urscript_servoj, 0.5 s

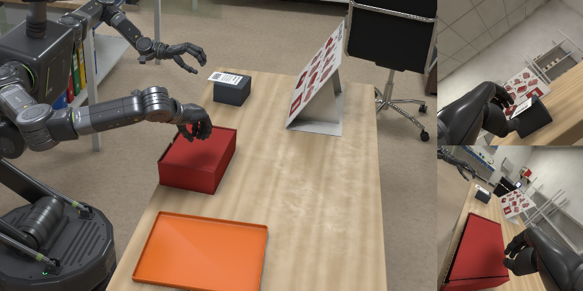R joints 110 50 -81 64 125 -68 -48, 646 -267 174, 13 22 -97, 48 84 26, 4, tips 15 37 125, 21 56 125, 4 56 125, -13 57 122, -27 59 109. L joints 92 93 -101 129 -44 -34 124, 524 341 101, 81 -13 -57, -57 9 -82, 30, tips 15 -24 124, 21 -69 125, 4 -69 125, -12 -70 122, -28 -72 109. Torso joints 156. Base. Camera 954 -1633 1017, -14 84 -53, 98 19 4
servoj([1.9117, 0.8648, -1.4181, 1.1138, 2.1876, -1.1904, -0.8349]) # right
rq_move(244) # right
set_thumb([0.015, 0.037, 0.125]) # right
set_index([0.021, 0.056, 0.125]) # right
set_middle([0.004, 0.056, 0.125]) # right
set_ring([-0.013, 0.057, 0.122]) # right
set_little([-0.027, 0.059, 0.109]) # right
servoj([1.6063, 1.6305, -1.7695, 2.2564, -0.7667, -0.5903, 2.1713]) # left
rq_move(175) # left
set_thumb([0.015, -0.024, 0.124]) # left
set_index([0.021, -0.069, 0.125]) # left
set_middle([0.004, -0.069, 0.125]) # left
set_ring([-0.012, -0.070, 0.122]) # left
set_little([-0.028, -0.072, 0.109]) # left
set_torso([0.156])
set_base([0.000, 0.000, 0.0000])

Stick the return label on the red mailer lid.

servoj([1.9125, 0.8669, -1.4180, 1.1176, 2.1875, -1.1897, -0.8334]) # right
set_index([0.021, 0.057, 0.125]) # right
set_ring([-0.013, 0.056, 0.122]) # right
servoj([1.5712, 1.5332, -1.7907, 2.1692, -0.8314, -0.6368, 2.2296]) # left
rq_move(174) # left
set_index([0.021, -0.070, 0.125]) # left
set_middle([0.004, -0.070, 0.125]) # left
set_little([-0.027, -0.072, 0.109]) # left
set_base([0.000, 0.000, -0.0002])
